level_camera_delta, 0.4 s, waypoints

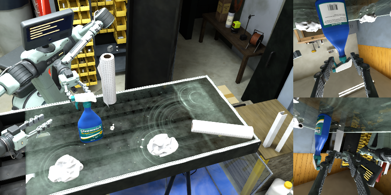R -393 846 779, 53 17 83, -84 1 54, 40. L -253 806 885, 54 5 -84, 84 1 54, 58. Camera 1903, 3 67 74, 100 -4 0

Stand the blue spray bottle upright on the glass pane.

R500500500 L505502492500500500500
